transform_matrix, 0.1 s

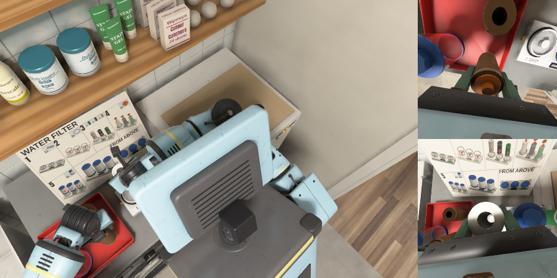R 498 116 238, 56 9 -83, 17 -98 1, 54. L 402 279 150, 0 0 -100, 0 -100 0, 56. Base. Camera 85 157 1164, 31 -34 -89, -66 -75 6
right matrix: 0.813 0.174 0.555 0.498 0.147 -0.985 0.092 0.116 0.563 0.007 -0.826 0.238; gripper: 0.054
left matrix: 1.000 0.000 -0.001 0.402 0.000 -1.000 0.000 0.279 -0.001 0.000 -1.000 0.150; gripper: 0.056
base: 0.000 0.000 0.000

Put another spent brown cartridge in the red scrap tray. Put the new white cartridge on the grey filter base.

right matrix: 0.810 0.193 0.554 0.498 0.158 -0.981 0.111 0.122 0.565 -0.003 -0.825 0.187; gripper: 0.044
left matrix: 1.000 0.000 -0.001 0.402 0.000 -1.000 -0.001 0.278 -0.001 0.001 -1.000 0.151; gripper: 0.046
